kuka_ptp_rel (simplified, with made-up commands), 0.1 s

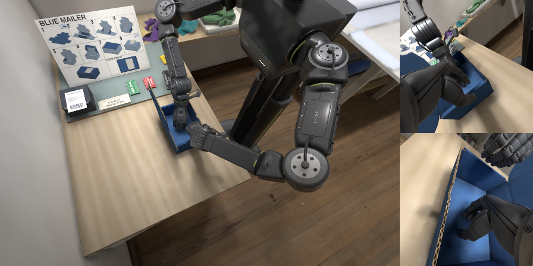R joints 69 26 -114 100 50 -39 27, 393 -13 798, -8 -18 -98, 40 90 -20, 29, tips 13 17 104, 18 58 105, 3 60 105, -11 62 102, -23 63 92. L joints 73 51 -105 108 -73 44 127, 380 121 885, -13 2 -99, 9 100 1, 25, tips 14 -21 104, 17 -59 105, 4 -58 105, -10 -58 102, -23 -60 92. Torso joints 791. Base. Camera 594 442 1597, -28 -41 -87, -90 42 9

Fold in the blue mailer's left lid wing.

R: GRIP(37.4)
L: PTP_REL {A1 0.16, A2 2.86, A3 -0.24, A4 1.50, A5 -0.79, A6 -1.95, A7 3.72}
L: GRIP(31.9)
L: SET_thumb({thumb_x 0.5, thumb_y 1.3, thumb_z -0.7})
L: SET_index({index_x -0.8, index_y -1.9, index_z 0.0})
L: SET_middle({middle_x 0.0, middle_y -1.5, middle_z -0.7})
L: SET_little({little_x 0.0, little_y -1.1, little_z 0.0})
